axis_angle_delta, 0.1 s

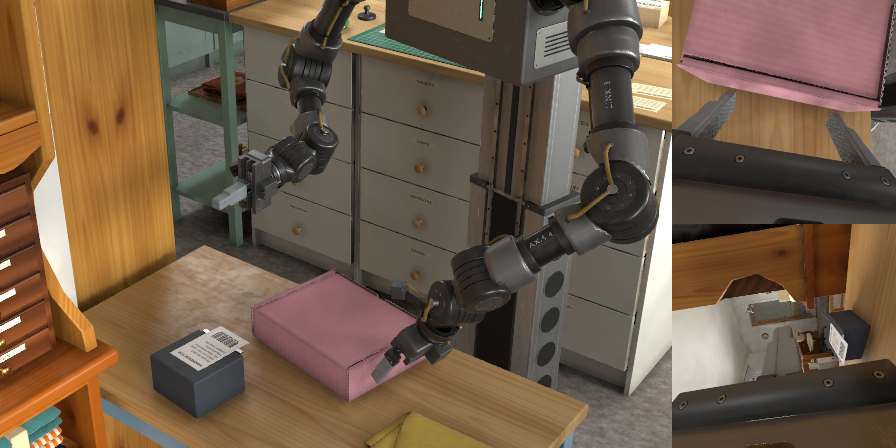R 512 -200 226, 98 21 -6, -4 -11 -99, 0. L 417 213 50, 2 -54 -84, -100 -4 0, 110. Base. Camera 1425 1277 1109, -55 -68 -47, -78 63 0

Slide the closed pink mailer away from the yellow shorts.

right position: -0.1 -0.8 0.1; rotation: 0.92 0.11 -0.37 5.4; gripper: 0.0
left position: 0.0 -0.1 -0.3
base: 0.0 0.0 0.0
